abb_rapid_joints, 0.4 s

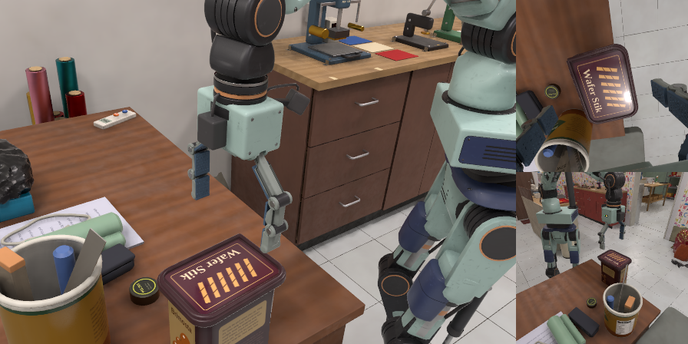R joints -39 53 20 61 -18 68 7, 454 486 1025, 2 0 -100, -78 63 -1, 138. Torso joints 437. Camera 351 1015 1409, 12 -86 -49, -99 -16 5
MoveAbsJ [-39.3,53.0,20.0,60.9,-18.1,67.7,7.5], vmax, fine, tool0;
g_MoveTo 138.0;
Set_torso [436.7];

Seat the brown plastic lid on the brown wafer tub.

MoveAbsJ [-38.9,50.5,20.3,62.0,-17.4,69.5,7.3], vmax, fine, tool0;
